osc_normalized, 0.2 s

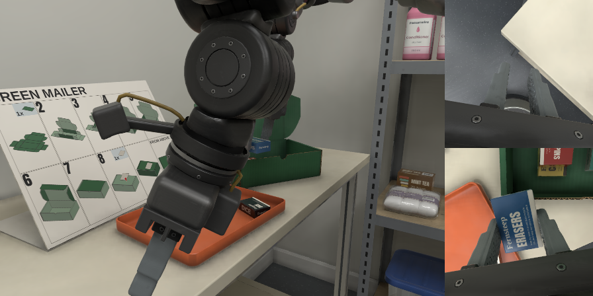R 487 -314 123, 20 -14 -97, -59 -81 0, 44. L 481 226 111, 42 8 -91, 18 -98 0, 24. Base. Camera 326 493 308, 28 -93 -23, -96 -29 -1

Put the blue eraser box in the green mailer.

[-0.064, -0.334, -0.022, 0.010, 0.005, -0.104, 0.38, 0.000, 0.000, 0.000, 0.000, 0.000, 0.000, 0.56, 0.000, 0.000, 0.000]
